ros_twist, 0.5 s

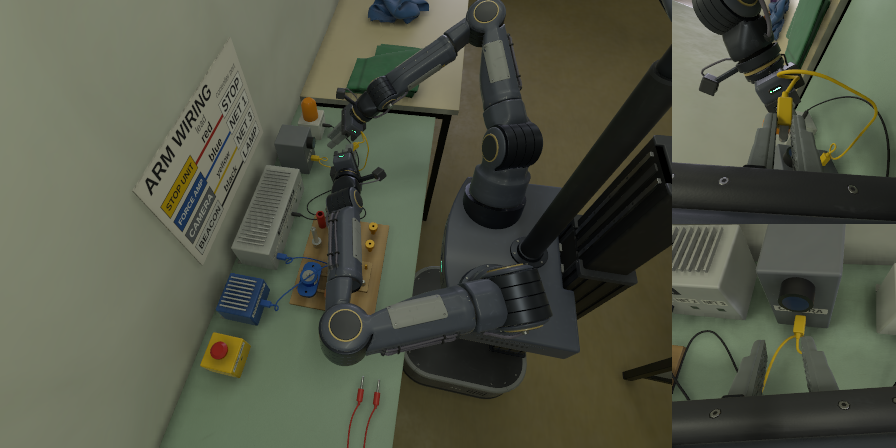R 558 -287 136, 67 21 -71, 22 -97 -8, 32. L 468 -171 223, 15 -96 -24, -28 20 -94, 13. Base. Camera 288 509 982, 19 -49 -85, -97 -22 -8

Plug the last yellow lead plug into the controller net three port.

right_twist: {linear: {x: -0.138, y: 0.017, z: 0.164}, angular: {x: 0.26, y: 0.12, z: 0.79}}
right_gripper: {position: 0.032}
left_twist: {linear: {x: 0.000, y: 0.000, z: 0.000}, angular: {x: 0.00, y: 0.00, z: 0.00}}
left_gripper: {position: 0.000}
cmd_vel: {linear: {x: 0.000, y: 0.000}, angular: {z: 0.000}}
